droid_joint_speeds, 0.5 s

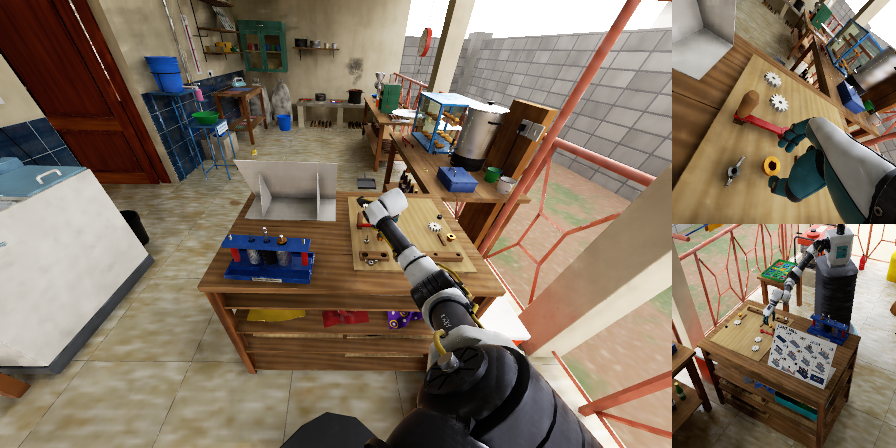R joints 28 47 68 18 -70 41, 485 -663 868, 0 0 -100, 57 -82 0, 44, tips 15 17 124, 24 76 126, 6 77 126, -10 40 66, -22 39 60. Torso joints 320. Base. Head -40 36. Camera 86 -63 1432, 59 -52 -62, -64 -76 3

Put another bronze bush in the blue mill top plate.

[0.01, -0.03, -0.07, -0.02, 0.04, -0.01, 0.54, 0.000, 0.000, 0.000, 0.000, 0.000, 0.000, 0.000, 0.000, 0.000, 0.000, 0.000, 0.000, 0.000, 0.000, 0.000, 0.000, 0.000, 0.000, 0.000, 0.00, 0.00]
